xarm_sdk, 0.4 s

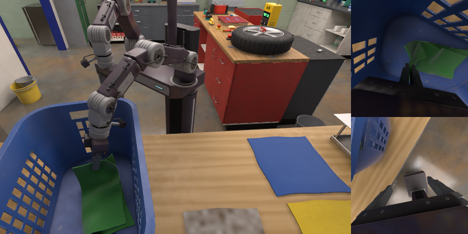R 404 46 1108, 0 0 -100, 0 -100 0, 110. L 643 231 989, 31 -8 -95, 40 91 6, 6. Camera 779 731 1570, -60 -50 -63, -65 76 1
right.set_servo_cartesian([404.5, 45.7, 1108.3, 179.9, 0.1, 0.0])
right.set_gripper_position(850)
left.set_servo_cartesian([643.0, 231.1, 989.4, 176.6, 18.7, 155.1])
left.set_gripper_position(48)

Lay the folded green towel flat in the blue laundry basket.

right.set_servo_cartesian([404.7, 45.3, 1108.2, 179.9, 0.0, 0.0])
left.set_servo_cartesian([650.6, 200.3, 965.0, 179.5, 18.1, 154.8])
left.set_gripper_position(42)
